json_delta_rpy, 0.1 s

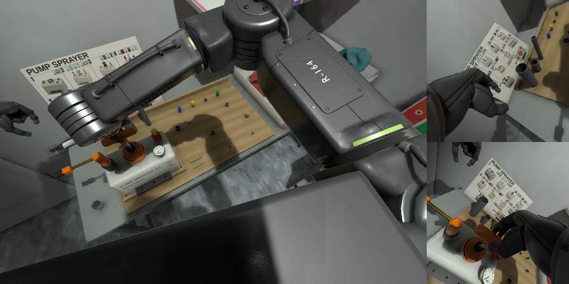R 408 165 290, -1 -1 -100, 97 25 -2, 16, tips 13 24 104, 21 52 105, 5 53 105, -9 36 47, -18 35 43. L 513 412 272, 0 0 -100, -95 31 0, 16, tips 13 -19 105, 13 -60 105, 5 -36 62, -8 -34 55, -18 -32 50. Base. Head -15 61. Camera 117 -14 681, 46 -13 -88, -26 -97 0

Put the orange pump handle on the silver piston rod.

{"right": {"position": {"x": 0.0, "y": -0.1, "z": -6.4}, "grip": 0.02}}
